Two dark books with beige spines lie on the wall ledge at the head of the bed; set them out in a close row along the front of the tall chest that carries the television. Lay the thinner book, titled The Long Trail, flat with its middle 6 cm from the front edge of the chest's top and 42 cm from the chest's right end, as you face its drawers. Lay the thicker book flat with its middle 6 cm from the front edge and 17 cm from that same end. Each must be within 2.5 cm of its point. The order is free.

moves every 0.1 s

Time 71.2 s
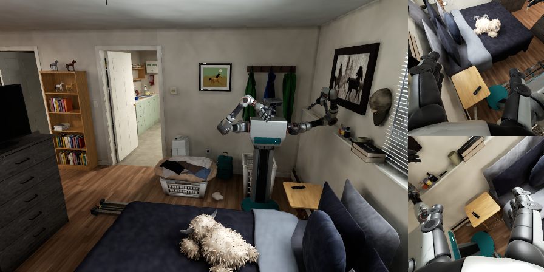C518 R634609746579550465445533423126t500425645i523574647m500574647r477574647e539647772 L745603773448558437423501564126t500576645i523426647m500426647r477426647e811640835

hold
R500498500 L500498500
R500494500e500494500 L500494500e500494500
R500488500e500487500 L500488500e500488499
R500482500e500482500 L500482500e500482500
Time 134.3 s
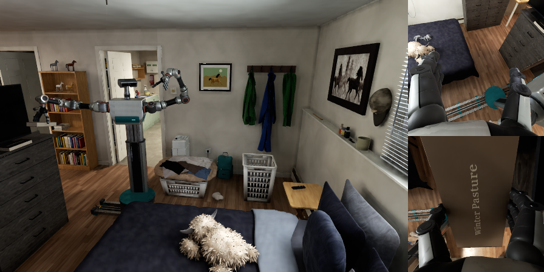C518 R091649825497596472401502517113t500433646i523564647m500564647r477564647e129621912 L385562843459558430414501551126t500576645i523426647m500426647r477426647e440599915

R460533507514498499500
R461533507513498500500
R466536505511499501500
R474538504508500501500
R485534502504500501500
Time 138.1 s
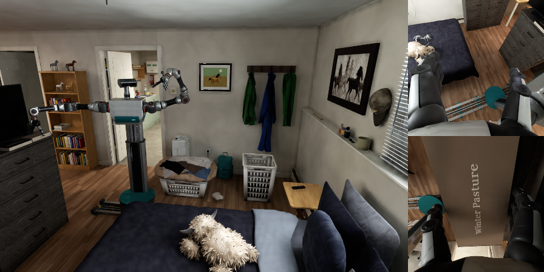C518 R072678826498600492401499515126t500424645i523574647m500574647r477573647e127621894 L385562843459558430414501551126t500576645i523426647m500426647r477426647e440599915

R504474500499500500500
R508466498498500500500
R516464494495500500500
R527466489491500501500
R534469486488500501500
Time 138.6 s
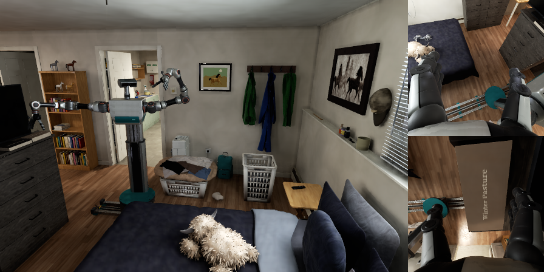C518 R079661824497599484401499515126t500424645i523574647m500574647r477573647e128619900 L385562843459558430414501551126t500576645i523426647m500426647r477426647e440599915

R537471485487500500500
R537472485487500499500e502503519
R536473485487500499500e502505516
R533476485488500500500
R528479487490500499500
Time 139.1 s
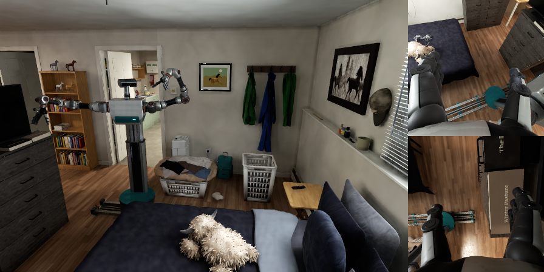C518 R099646815495592462401501515126t500424645i523574647m500574647r477573647e129620911 L385562843459558430414501551126t500576645i523426647m500426647r477426647e440599915

R520485491492500499500
hold
hold
hold
R500500499
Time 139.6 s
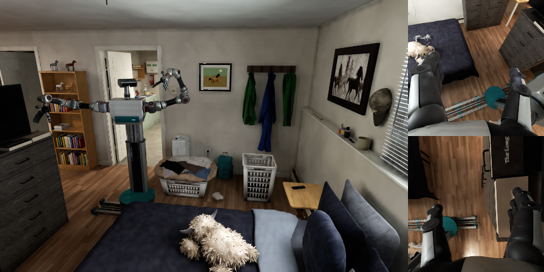C518 R104642813496589455401503515126t500424645i523574647m500574647r477573647e130620913 L385562843459558430414501551126t500576645i523426647m500426647r477426647e440599915

hold
hold
hold
hold
hold
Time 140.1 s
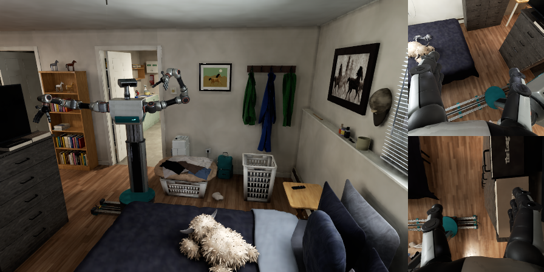C518 R104642813496589455401503515126t500424645i523574647m500574647r477573647e130620913 L385562843459558430414501551126t500576645i523426647m500426647r477426647e440599915

hold
hold
hold
hold
hold
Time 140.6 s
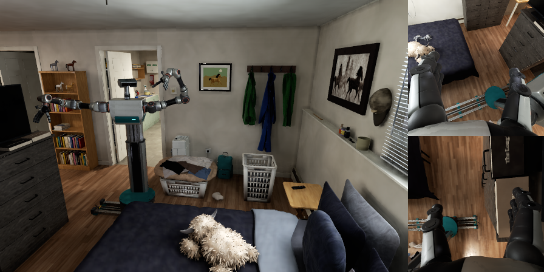C518 R104642813496589455401503515126t500424645i523574647m500574647r477573647e130620913 L385562843459558430414501551126t500576645i523426647m500426647r477426647e440599915

done
